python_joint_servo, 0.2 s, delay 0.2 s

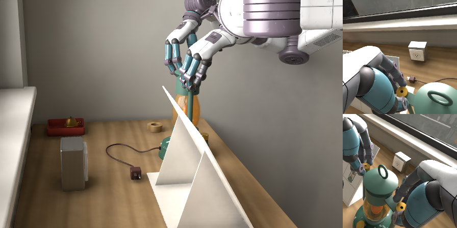R joints 34 58 -4 111 83 -78 -1, 602 -365 261, -13 24 -96, 86 50 1, 19, tips 21 37 154, 33 76 154, 9 78 155. L joints 104 3 -97 105 54 -108 149, 599 -207 261, 20 -19 -96, -71 -71 0, 19, tips 21 -38 154, 34 -79 155, 9 -75 154. Torso joints 525. Base. Camera 823 1136 598, -11 -95 -30, -99 11 3
right.servo_j([0.586, 1.009, -0.066, 1.939, 1.450, -1.363, -0.018])
right.gripper.move(0.019)
right.move_thumb(0.021, 0.037, 0.154)
right.move_index(0.033, 0.076, 0.154)
right.move_middle(0.009, 0.078, 0.155)
left.servo_j([1.823, 0.059, -1.685, 1.839, 0.942, -1.886, 2.603])
left.gripper.move(0.019)
left.move_thumb(0.021, -0.038, 0.154)
left.move_index(0.034, -0.079, 0.155)
left.move_middle(0.009, -0.075, 0.154)
torso.move(0.525)
base.move(0.000, 0.000, 0.000)

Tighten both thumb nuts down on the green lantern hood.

right.servo_j([0.576, 1.012, -0.063, 1.956, 1.422, -1.351, 0.034])
right.gripper.move(0.002)
right.move_thumb(0.022, 0.045, 0.151)
right.move_index(0.033, 0.073, 0.153)
right.move_middle(0.009, 0.073, 0.153)
left.servo_j([1.830, 0.078, -1.692, 1.861, 0.925, -1.846, 2.557])
left.gripper.move(0.001)
left.move_thumb(0.022, -0.050, 0.150)
left.move_index(0.033, -0.074, 0.153)
left.move_middle(0.009, -0.073, 0.152)
